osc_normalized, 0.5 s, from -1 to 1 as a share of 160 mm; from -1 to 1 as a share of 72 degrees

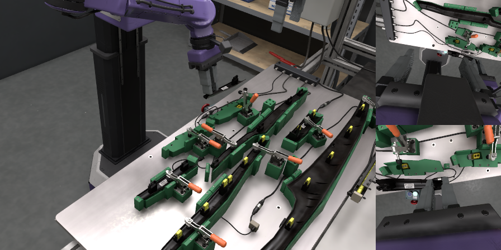R 459 -154 104, 31 0 -95, 0 -100 0, 18. L 552 40 279, 0 0 -100, 0 -100 0, 94. Camera 940 -880 682, -46 61 -64, 76 65 7

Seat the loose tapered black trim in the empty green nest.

[0.185, -0.009, -0.154, 0.000, 0.000, 0.000, 1.00, 0.000, 0.000, 0.000, 0.000, 0.000, 0.000, -1.00]
